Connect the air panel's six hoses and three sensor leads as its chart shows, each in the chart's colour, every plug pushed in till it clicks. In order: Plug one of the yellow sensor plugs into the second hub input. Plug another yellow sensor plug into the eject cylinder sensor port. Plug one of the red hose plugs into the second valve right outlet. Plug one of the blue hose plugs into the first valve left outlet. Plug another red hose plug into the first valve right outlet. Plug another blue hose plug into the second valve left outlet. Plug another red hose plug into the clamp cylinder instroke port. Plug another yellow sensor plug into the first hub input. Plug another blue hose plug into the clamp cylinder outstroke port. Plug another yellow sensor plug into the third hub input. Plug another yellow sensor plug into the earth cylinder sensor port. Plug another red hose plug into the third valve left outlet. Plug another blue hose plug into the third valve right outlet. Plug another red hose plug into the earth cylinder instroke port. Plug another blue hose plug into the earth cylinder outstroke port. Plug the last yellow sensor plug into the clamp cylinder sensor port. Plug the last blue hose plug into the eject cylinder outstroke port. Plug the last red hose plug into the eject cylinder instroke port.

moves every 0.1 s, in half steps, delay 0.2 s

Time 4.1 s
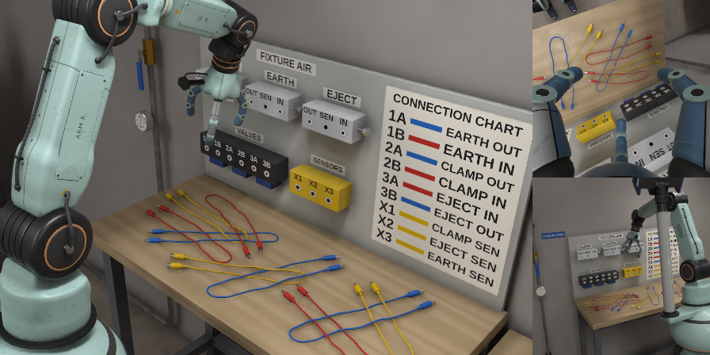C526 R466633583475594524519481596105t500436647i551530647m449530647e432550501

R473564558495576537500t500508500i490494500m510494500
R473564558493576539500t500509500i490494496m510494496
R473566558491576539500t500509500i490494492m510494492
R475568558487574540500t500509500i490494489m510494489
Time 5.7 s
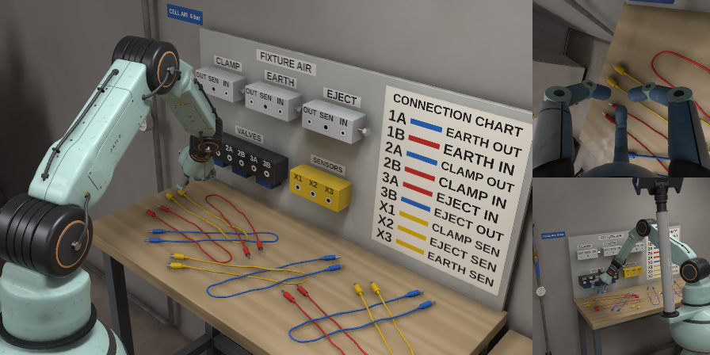C526 R442700638472578557538563432023t500477633i516509633m484509633e440588543

Rt500503499i496498498m504498498
R500500500t500502501i502501501m498501501
hold
R499504504
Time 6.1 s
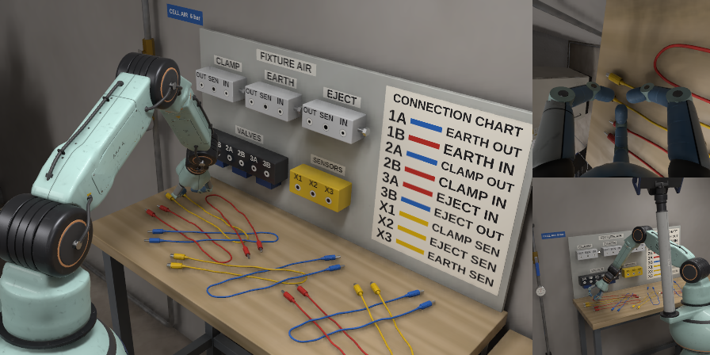C526 R441704640473577558533564430017t500481632i513508631m486508631e439594547

R494516519500502498500
R488530532500504498500
R486534532500504500500
R487532526
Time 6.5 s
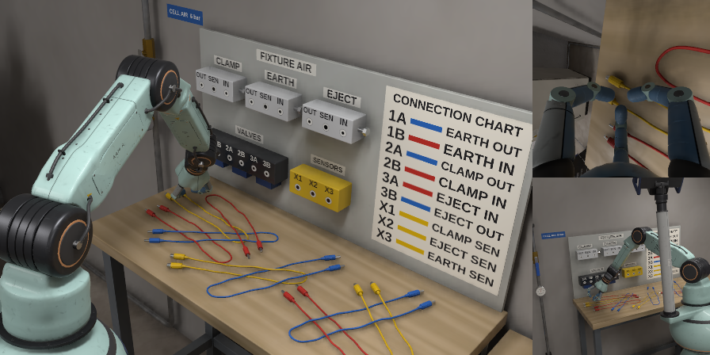C526 R440708644474577558532563430020t500482633i516509632m484509632e438597549

R494528517
R497522508
R499512504
Rm500502501
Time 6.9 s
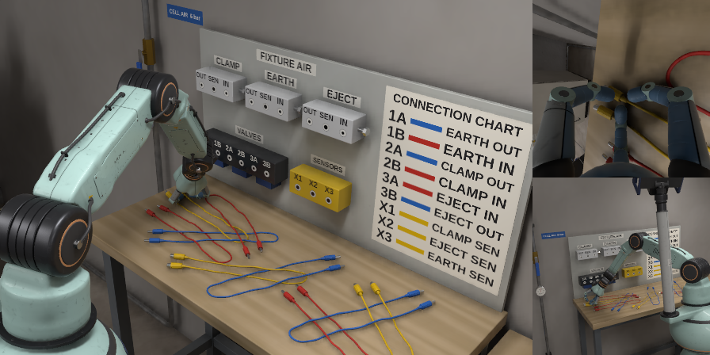C526 R438713647474577558531564429020t500482633i516509632m484508632e437604552

Rt500505500i496498501m504500501
hold
Rt500505500
Rt500505500i495498500m504500501
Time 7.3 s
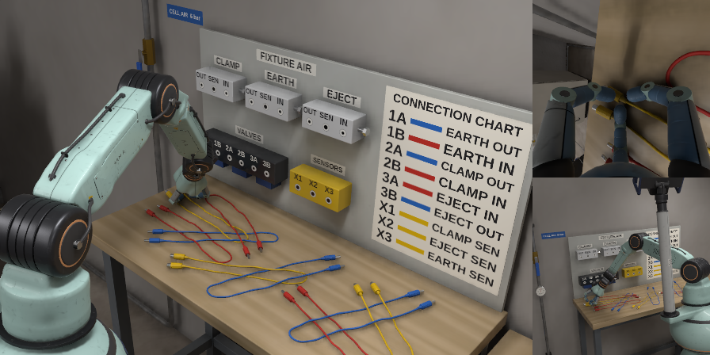C526 R438713647474577558531563429013t500486633i513507633m486506632e437604552

R501508504t500504500i495498500m504500501
Rt500499500i495498500m504499501
R500510502i495497500m501501500
Rt500501499i498499499m502501499
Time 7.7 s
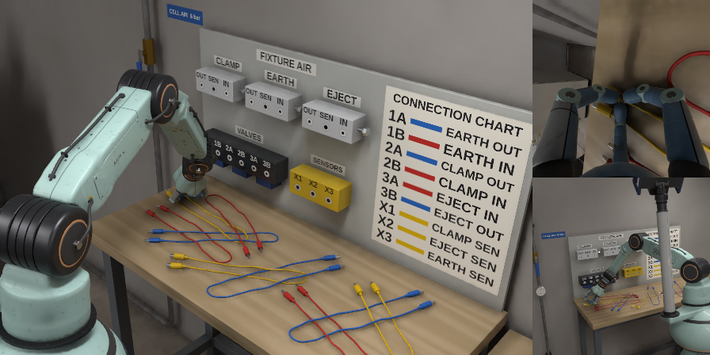C526 R438713647474577558531564429008t500487633i509505633m487506633e437604552

Rt500505498i496498496m505500497
Ri496498496m506499497
Rt500505498
R500506502
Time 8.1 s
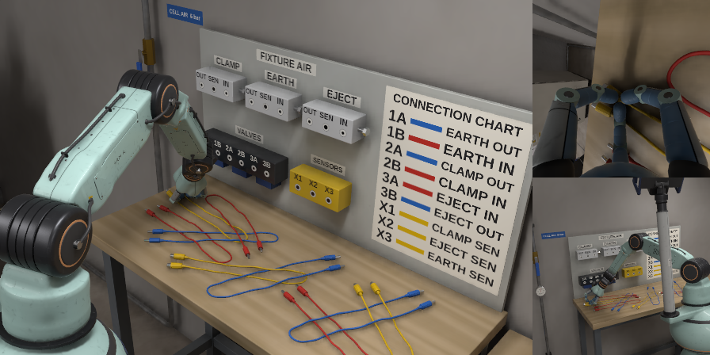C526 R438713648474577558531564430007t500487632i508504633m488505631e437604552

hold
R500504502i495498496
R500500502
R500494502
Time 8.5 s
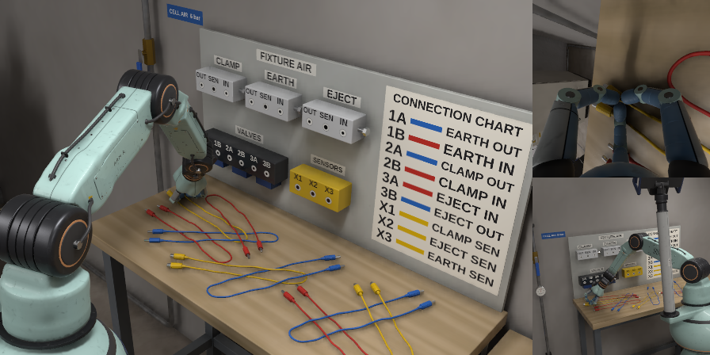C526 R438713648474577558531564430006t500489631i508504633m488505632e437604552

R500480500t500503499i493497495m507498497
R500458500t500504498i492496494m508498496
R500458500i493497495m506498497
R500478500t500502499m506498496
